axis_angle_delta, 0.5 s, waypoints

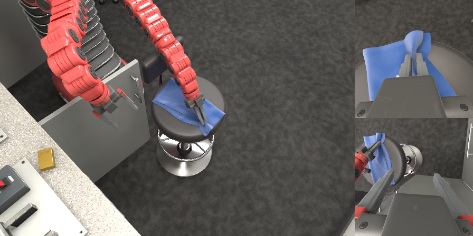R 715 -249 880, 23 28 -93, -12 -94 -31, 80. L 838 58 595, 58 -5 -81, -14 -99 -4, 9. Camera 1154 -474 1716, -32 36 -88, 72 69 2

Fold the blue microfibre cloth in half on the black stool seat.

right position: 0.0 0.0 0.0; rotation: -0.53 0.43 -0.73 0.1
left position: -0.4 -0.4 2.3; rotation: -0.53 0.85 0.02 3.3; gripper: 0.8
